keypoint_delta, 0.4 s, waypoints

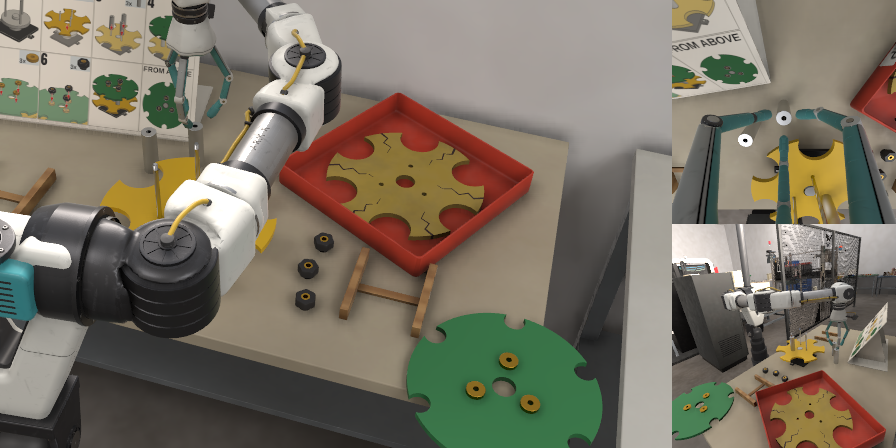R -190 1023 1365, 0 100 0, 70 0 -71, 43, tips 0 -28 199, 24 14 199, -25 14 199. Base. Camera 1140, 5 68 73, 100 -7 0

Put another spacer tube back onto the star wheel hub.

R500537499499500500499500500t500501500i499500500m501499500 B500500500
